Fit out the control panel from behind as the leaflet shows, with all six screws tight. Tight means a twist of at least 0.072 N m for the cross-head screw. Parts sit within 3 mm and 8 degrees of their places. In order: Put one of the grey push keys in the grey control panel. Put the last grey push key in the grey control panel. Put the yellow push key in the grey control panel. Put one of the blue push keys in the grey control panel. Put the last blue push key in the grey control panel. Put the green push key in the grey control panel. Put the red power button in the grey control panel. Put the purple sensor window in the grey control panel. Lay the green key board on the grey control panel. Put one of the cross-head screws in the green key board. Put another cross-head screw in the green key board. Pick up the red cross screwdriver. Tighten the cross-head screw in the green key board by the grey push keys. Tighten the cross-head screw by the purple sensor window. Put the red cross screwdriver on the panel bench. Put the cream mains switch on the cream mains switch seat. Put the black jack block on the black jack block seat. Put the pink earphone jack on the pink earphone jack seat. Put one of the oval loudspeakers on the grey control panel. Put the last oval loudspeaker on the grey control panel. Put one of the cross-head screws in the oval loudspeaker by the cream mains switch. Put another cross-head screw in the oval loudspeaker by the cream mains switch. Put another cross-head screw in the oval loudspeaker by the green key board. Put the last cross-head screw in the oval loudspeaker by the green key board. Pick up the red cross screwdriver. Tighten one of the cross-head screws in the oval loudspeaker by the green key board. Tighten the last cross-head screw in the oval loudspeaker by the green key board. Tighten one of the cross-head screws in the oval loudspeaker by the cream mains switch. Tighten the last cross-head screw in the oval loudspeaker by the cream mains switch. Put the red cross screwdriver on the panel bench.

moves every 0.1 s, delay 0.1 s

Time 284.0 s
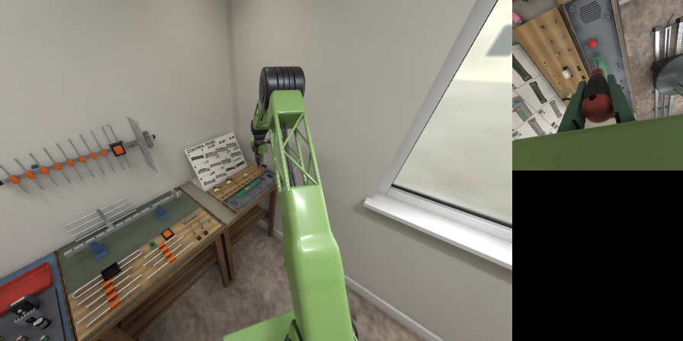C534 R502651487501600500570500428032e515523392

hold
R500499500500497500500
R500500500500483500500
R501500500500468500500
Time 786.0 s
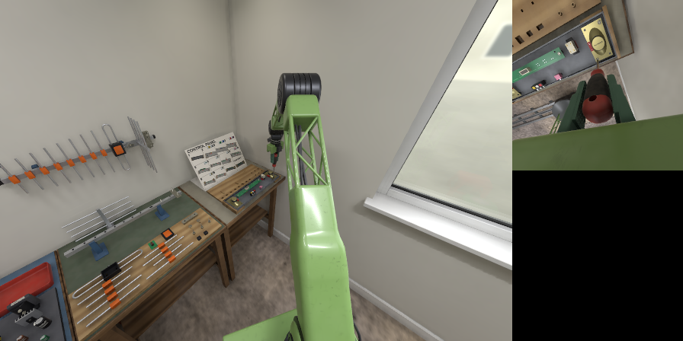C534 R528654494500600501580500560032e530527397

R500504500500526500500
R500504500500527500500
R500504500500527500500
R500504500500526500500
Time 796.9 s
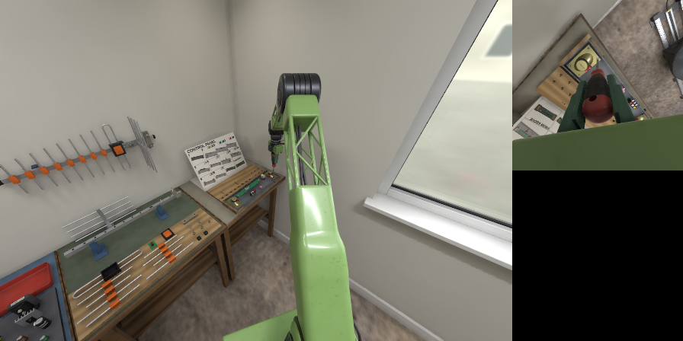C534 R528654494501600501532500405032e530528397

R501504500500527501500
R500504500500527500500
R499505500500526499500
R500504500500526500500
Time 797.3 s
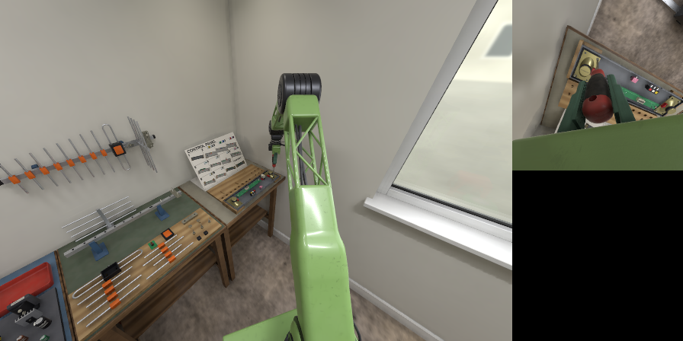C534 R528654494501600501492501400032e530528397

R501504500500526501500
R499504500500526500500
R498502500500521499500
R499500500
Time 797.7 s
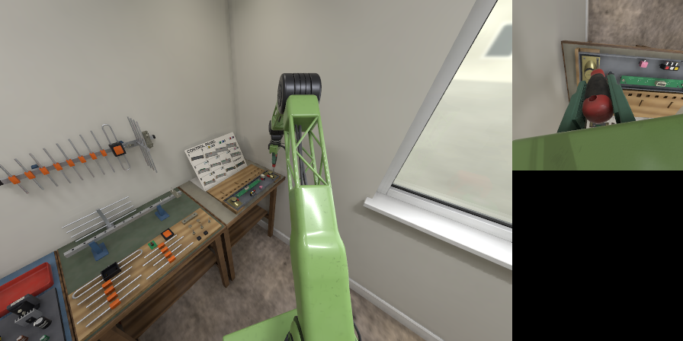C534 R528654494501600500457501410032e530527397

R500499500500500501500
R500499500500496501500
R500499500500496500500
R500498500
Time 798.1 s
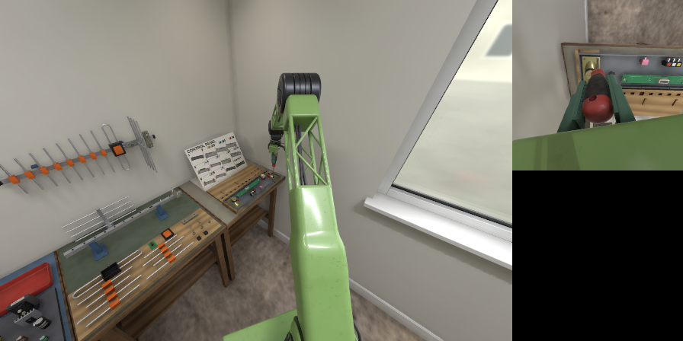C534 R528654494501600501459501409032e530527397

R500497500
R500497500
hold
hold
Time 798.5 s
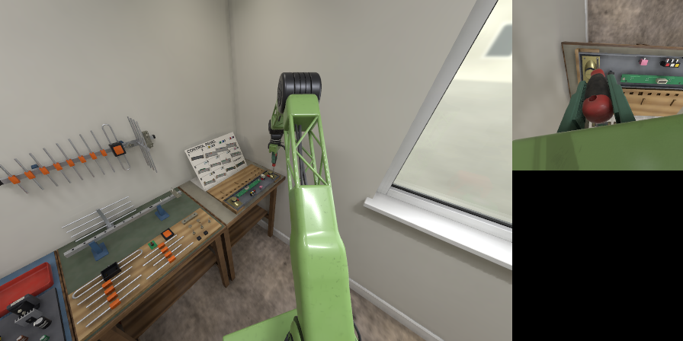C534 R528653494501600501460501409032e530527397

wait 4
R500499500500499500500
R500499501499486500500
R500500501499470500500
R500501500500463500500
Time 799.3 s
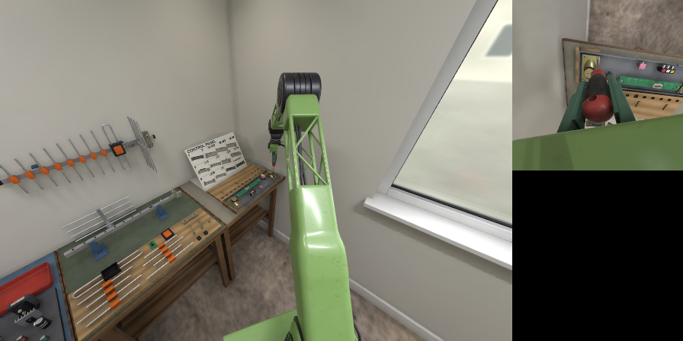C534 R528653494501600500474500403032e530527397

R500500499500461500500
R500499499500461500500
R500500500500461500500
R500499500500461500500
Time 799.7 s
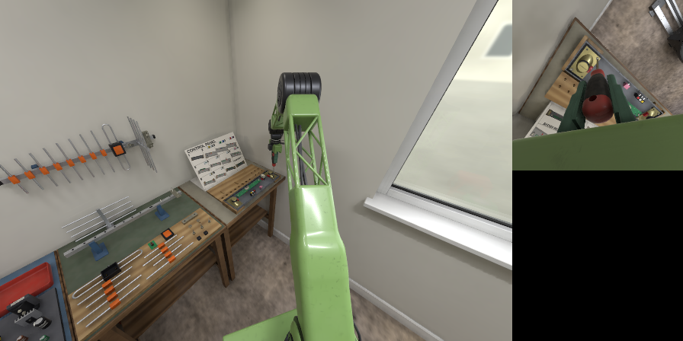C534 R528653494501600500534500406032e530527397

R500500500500461500500
R500500500500460500500
R500500500500460500500
R500500500500461500500
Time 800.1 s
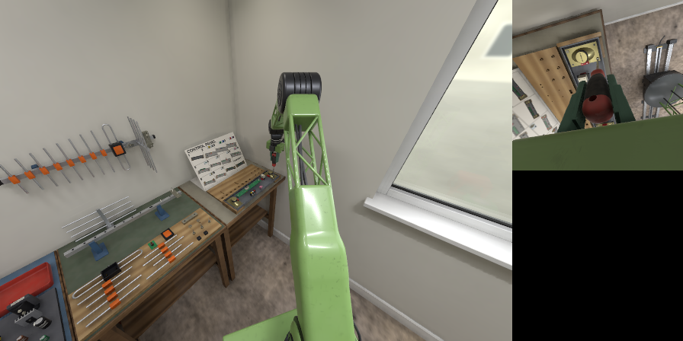C534 R528653494500600501586500449032e530527397

R501499500500461500500
R501499500500461500500
R500500500500461500500
R500500500500461500500
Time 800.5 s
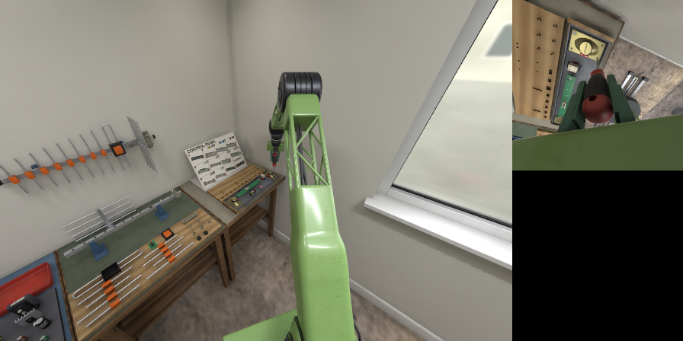C534 R528653494500600501600500507032e530527396

R499500500500460499500
R499500500500460499500
R500500500500461500500
R500499500500461500500
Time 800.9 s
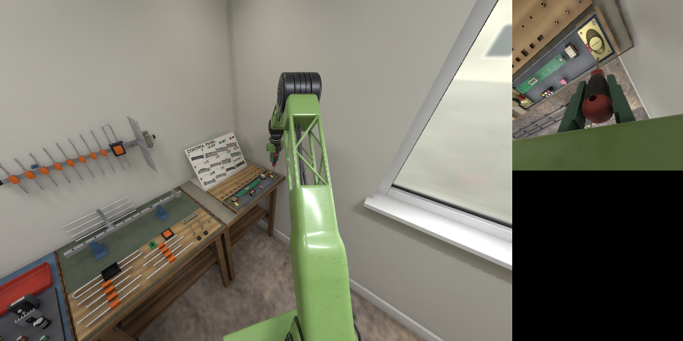C534 R528653494500600501577500563032e530527397

R500499500500461500500
R500500500500462500500
R501500500500474500500
R500500500500490500500
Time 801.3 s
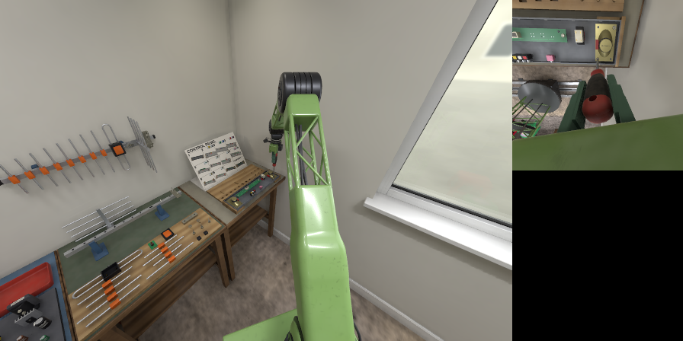C534 R528653494500600500536500593032e530527396

hold
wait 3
R500501500
R500502500
R500502500
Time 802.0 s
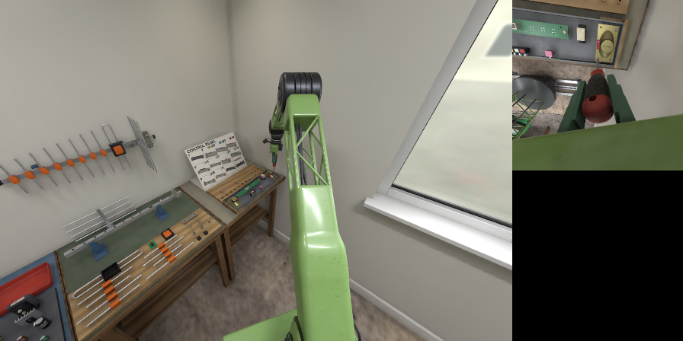C534 R528654494500600500534500594032e530527397

R500502500
R500502500
R500503500
hold
hold
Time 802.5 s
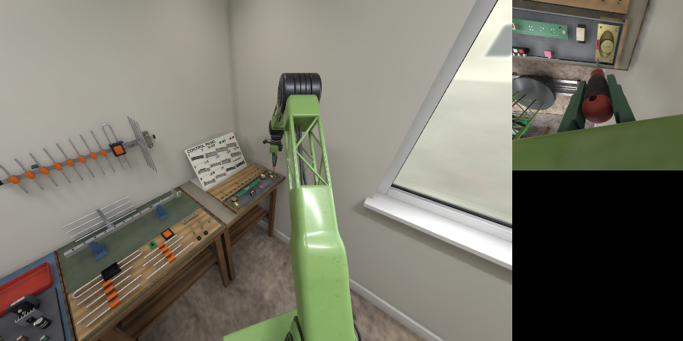C534 R528654494500600501534500594032e530527397

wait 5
R500504500
hold
R500503499500504500500
R500503499500514500500
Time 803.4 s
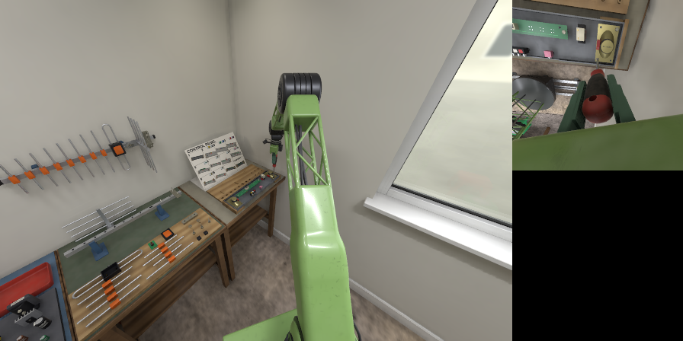C534 R528654494500600501534500594032e530527397

R500503501499523500500
R500504501499526500500
R500504500500526500500
R500504500500526500500
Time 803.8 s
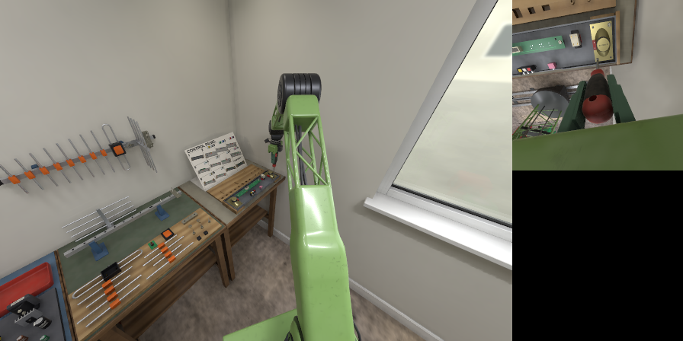C534 R528654494500600500560500580032e530528397

R500504501499526500500
R500504500500526500500
R500504500500526500500
R500504500500526500500
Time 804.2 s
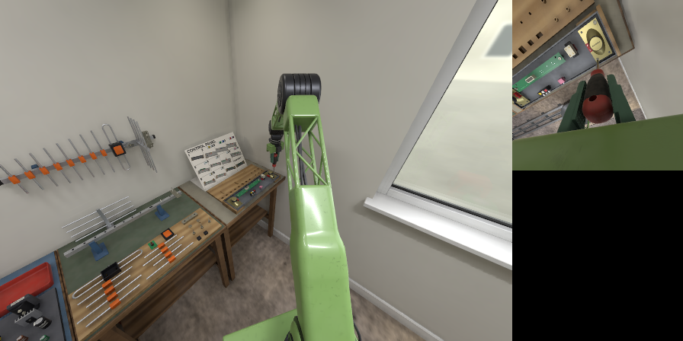C534 R528654494500600501589500546032e530528398

R500504500500527500500
R500505500500527500500
R500504500500526500500
R500505500500526500500
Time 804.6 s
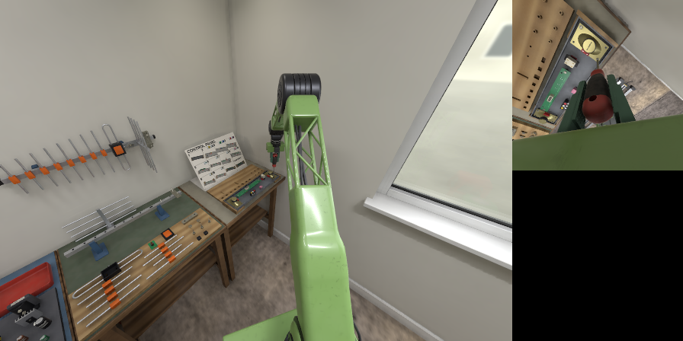C534 R528654494500600500600500507032e530528397

R500504500500526500500
R500504500500526500500
R500505500500526500500
R500505500500526500500
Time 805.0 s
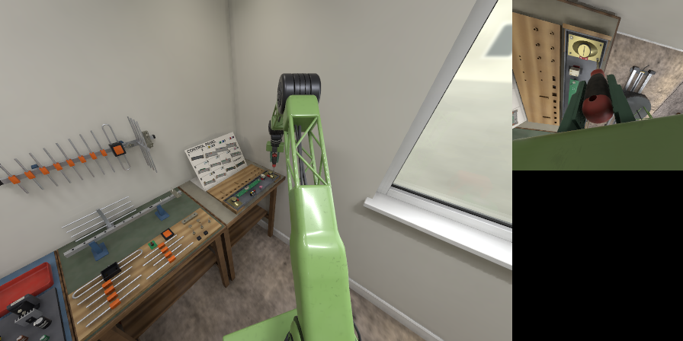C534 R528654494500600501595500468032e530528398

R500504500500527500500
R500504500500527500500
R500504500500526500500
R500505500500526500500
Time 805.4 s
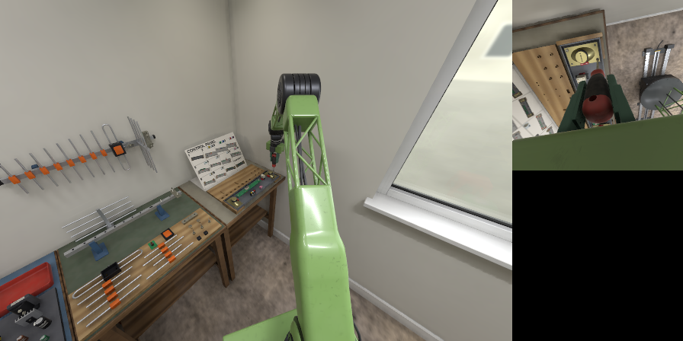C534 R528654494501600500578500437032e530528398

R500505500500526500500
R500504500500526500500
R500504500500527500500
R501504500500527501500
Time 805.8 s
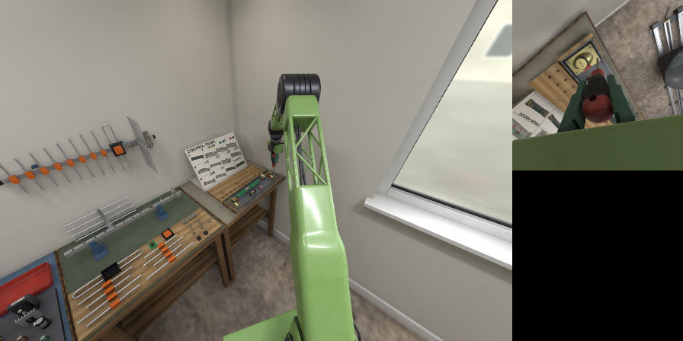C534 R528654494501600500543500410032e530528398

R501505500500526501500
R500500500500497500500
hold
hold
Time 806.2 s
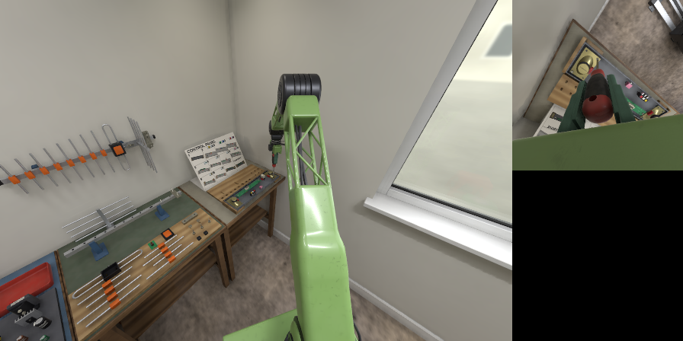C534 R528654494500600500531500405032e530528397

hold
hold
R500498500
R500495500
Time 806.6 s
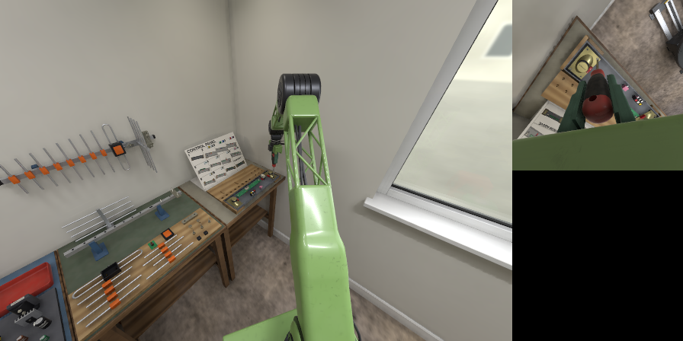C534 R528654494500600500531500405032e530528397

R500494500
R500493501
R498485506
R495477511
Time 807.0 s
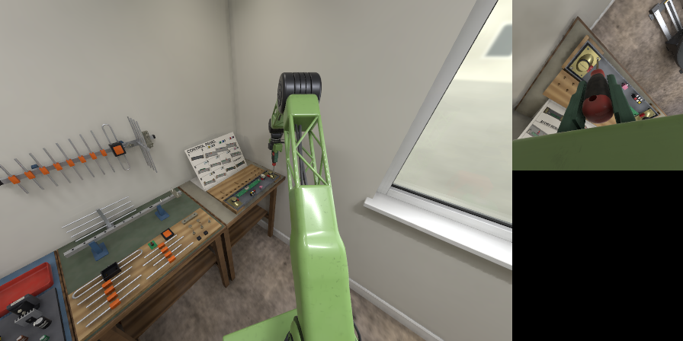C534 R528650495500600500531500405032e530527396

R491482519
R489493526
R488499530
R488499529
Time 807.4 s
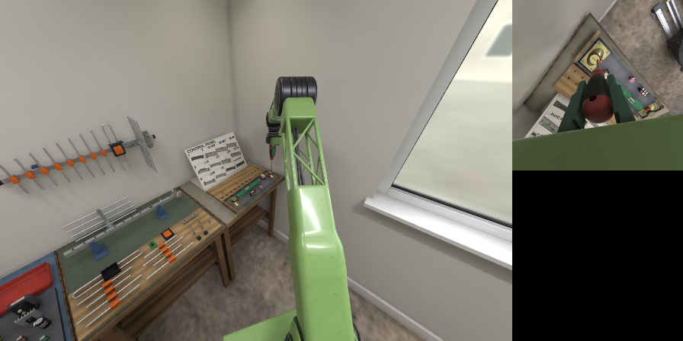C534 R523645506501600500531499405032e527533401

R489506525
R491514521
R495514512
R498508504
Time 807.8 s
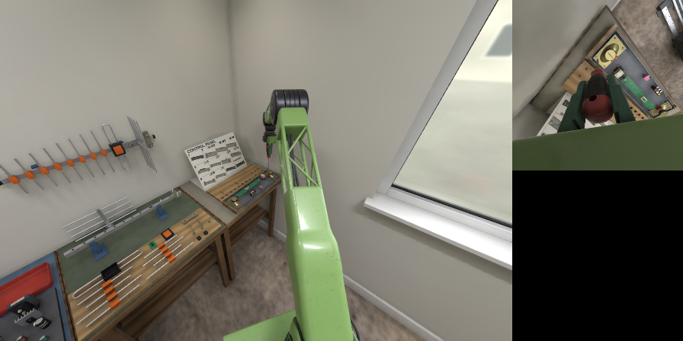C534 R520649514501600500531499405032e525542408

R499505501
R499506501
hold
R500500500
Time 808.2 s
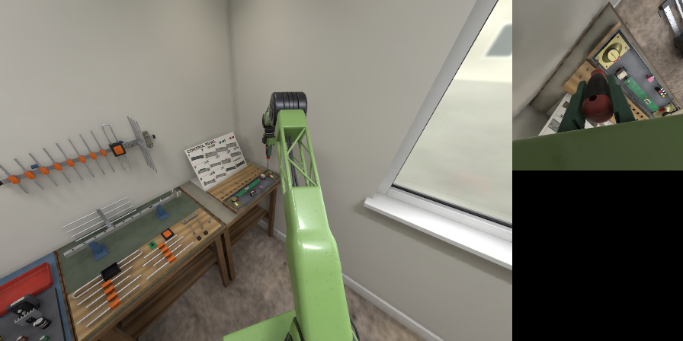C534 R519651515500600500531500405032e525543409

hold
hold
hold
hold
hold
hold
hold
hold
R500499500
hold
R500499500
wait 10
R500501500
hold
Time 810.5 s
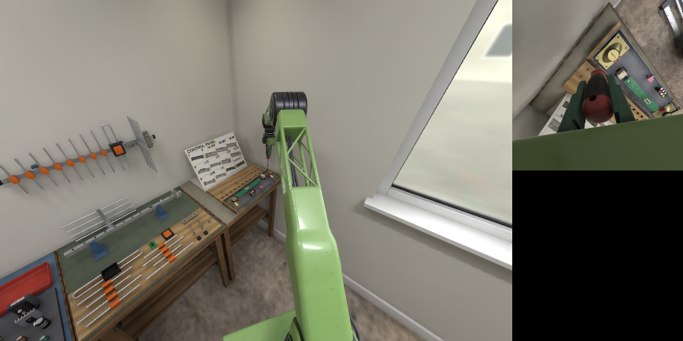C534 R519651515500600500531500405032e525543409

R500502500
hold
R500502500
hold
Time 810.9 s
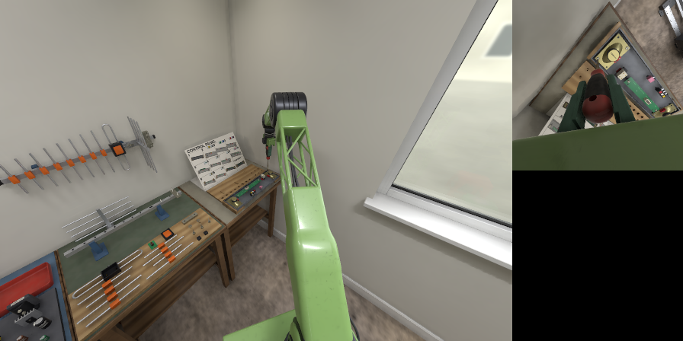C534 R519652515500600500531500405032e525543409

R500501500
R500501500
R500502500
R500502500
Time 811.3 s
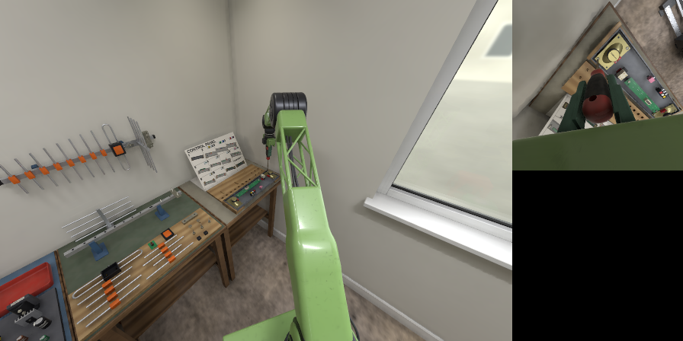C534 R519653515500600500531500405032e525544409

hold
R500501500
R500502500
R500502500
hold
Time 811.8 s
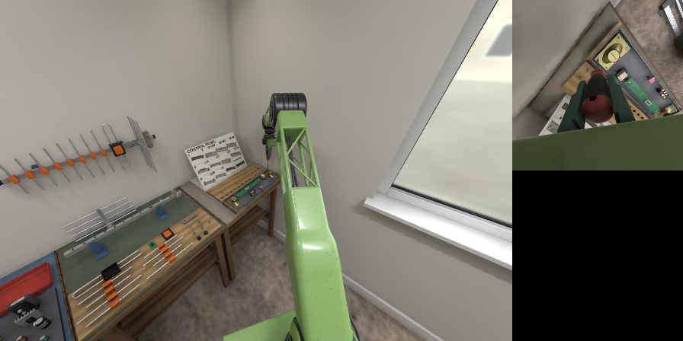C534 R519653515501600500531499405032e525544409

R500500500500500500500
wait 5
R500501500
hold
R500502500
hold
R499502500
hold
hold
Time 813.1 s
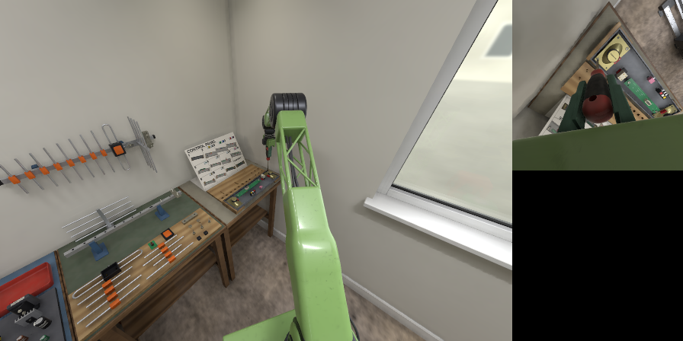C534 R519653515501600500531499405032e525544410

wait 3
R500502500
hold
hold
R501502501
hold
hold
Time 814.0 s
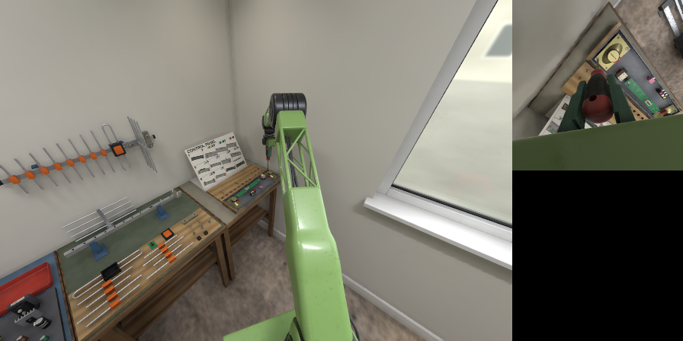C534 R520653515501600499531499405032e525544410

R500502500
hold
R499502500
hold
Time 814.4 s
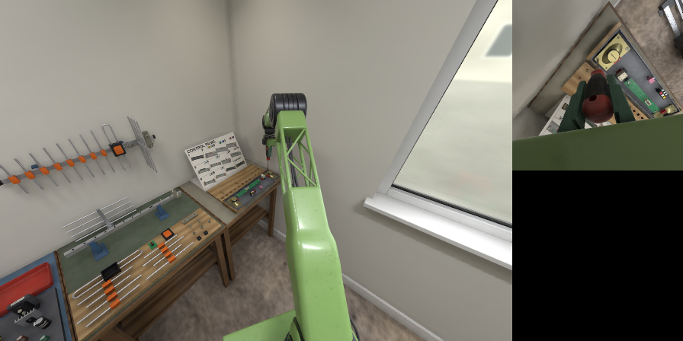C534 R520653515501600499531499405032e525544410

hold
R500502501
hold
hold
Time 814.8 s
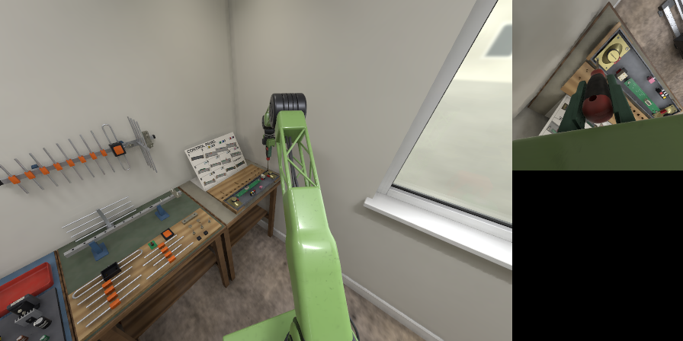C534 R519653515501600499531499405032e525544410

hold
hold
R500502500
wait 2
R500502500
R500502499
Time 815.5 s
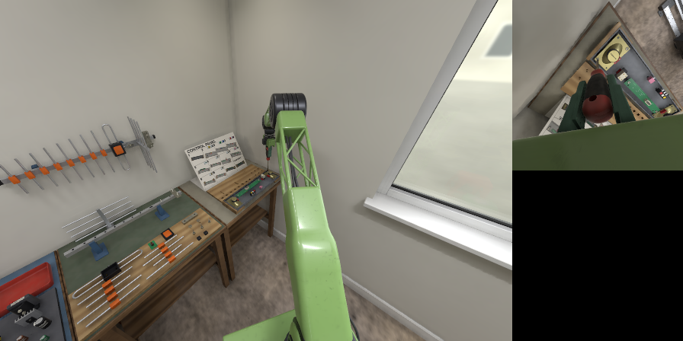C534 R519653515501600499531499405032e525544410

hold
R500502500
hold
hold
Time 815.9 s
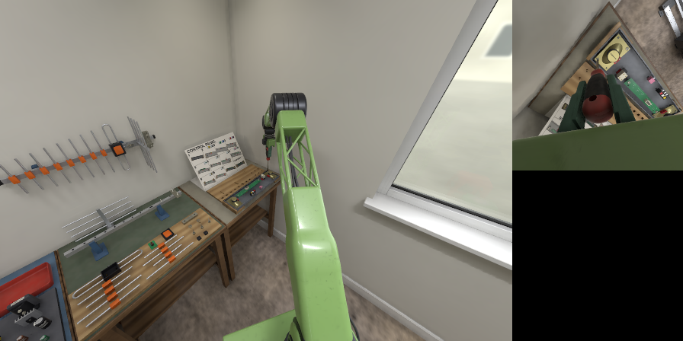C534 R519653515501600500531499405032e525544409

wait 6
R500499500
hold
R500498500
R500497499501500500500
hold
hold
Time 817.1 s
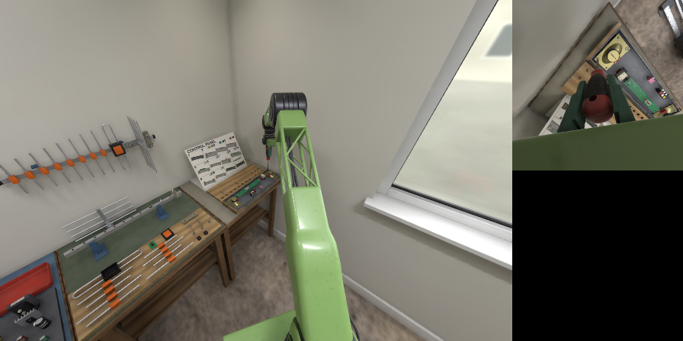C534 R519652515501600500531500405032e525543409

hold
hold
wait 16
R500499500
R500498500
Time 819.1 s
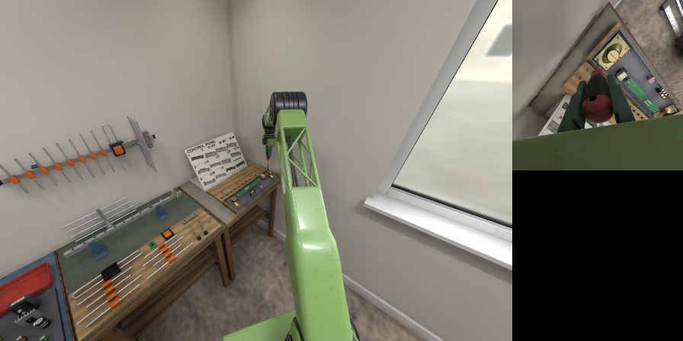C534 R519652515501600500531500405032e525543409

R500497500
R500497500
R500497500
hold
